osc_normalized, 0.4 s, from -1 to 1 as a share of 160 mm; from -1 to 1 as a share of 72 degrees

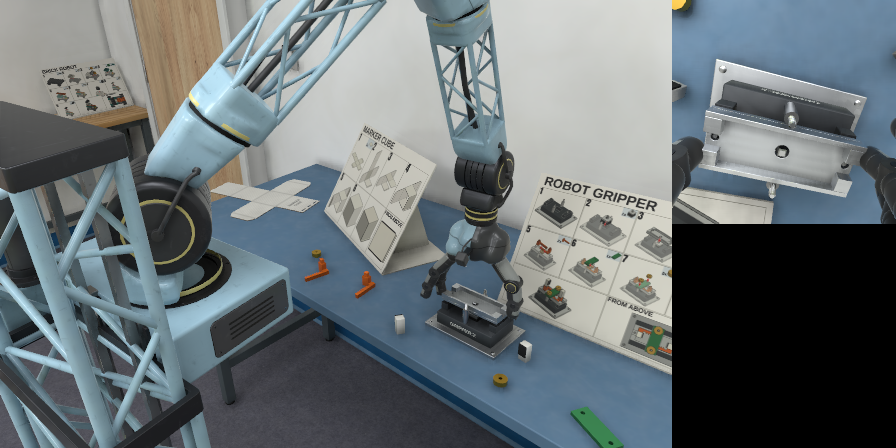R 572 -226 81, 1 1 -100, -7 100 1, 129, tips 0 -79 176, 30 95 176, 0 73 179, -30 95 176. Base. Camera -289 -628 717, 67 60 -44, 64 -77 -6

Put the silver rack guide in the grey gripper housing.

[-0.001, 0.000, -0.020, 0.000, 0.000, 0.000, -0.50, 0.000, 0.000, 0.000, 0.000, 0.000, 0.000, 0.000, 0.000, 0.000, 0.000, 0.000, 0.000, 0.000, 0.000, 0.000]
